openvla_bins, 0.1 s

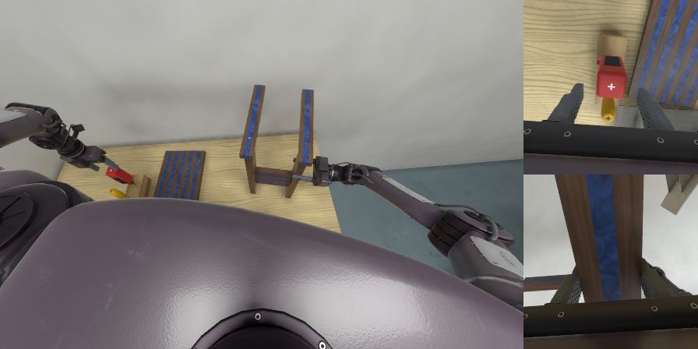R 135 -24 689, -99 -13 5, -14 89 -43, 64. L -644 -29 719, 0 43 90, 100 -7 3, 68. Base. Camera 892, 0 -43 -90

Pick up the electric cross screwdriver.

128 128 128 128 128 128 125 128 128 128 128 128 128 157 128 128 128
